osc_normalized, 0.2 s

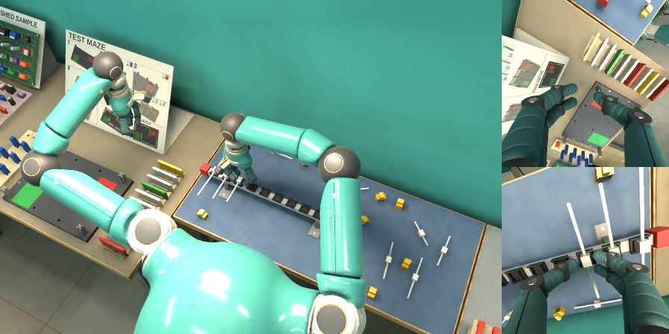R 412 175 86, 0 0 -100, 23 97 0, 22, tips 0 -20 146, 12 19 147, -12 19 147. L 362 487 218, 0 0 -100, -90 -44 0, 24, tips 0 21 145, 12 -20 147, -12 -20 147. Base. Camera -244 -263 1262, 49 30 -82, 45 -89 -5

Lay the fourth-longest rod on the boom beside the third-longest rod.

[0.000, -0.006, 0.118, 0.000, 0.000, 0.000, 0.63, 0.000, 0.000, 0.000, 0.000, 0.000, 0.000, 0.000, 0.008, 0.000, 0.040, -0.068, 0.056, 0.000, 0.000, 0.000, 0.19, 0.000, 0.107, 0.002, 0.000, -0.107, -0.001, 0.000, -0.107, -0.001, 0.000, 0.000, 0.000]
